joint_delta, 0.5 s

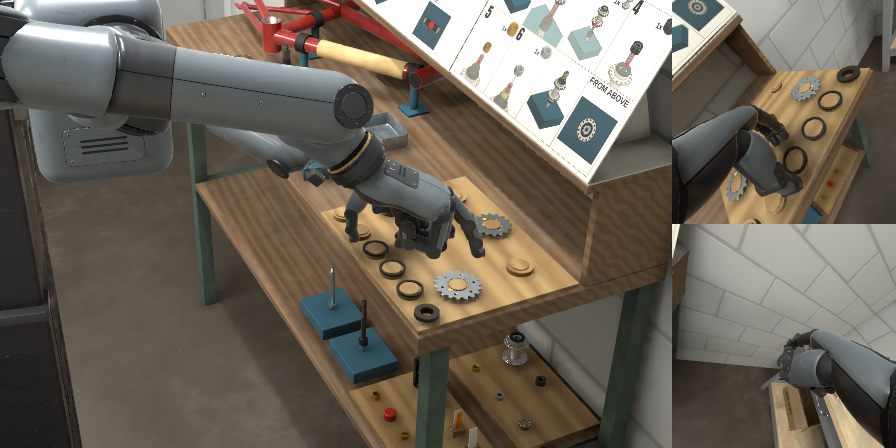R joints 64 147 -75 140 -96 36 -134, 378 -389 363, 9 -3 -100, 94 -34 9, 0, tips 35 77 95, 30 110 121, 6 40 65, -13 38 60. L joints 4 38 -49 111 2 -56 46, 465 112 43, -1 0 -100, -96 27 1, 58, tips 17 -10 124, 27 -84 125, 6 -84 125, -13 -40 66. Torso joints 794. Base. Camera 53 -1368 1094, 19 81 -56, 97 -22 0

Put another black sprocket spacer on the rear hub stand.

R501501501500503501498500t500500500i500499500m500500500r500500500 L505498489490487503519501t500500500i500500500r500499500 T499 B500500500
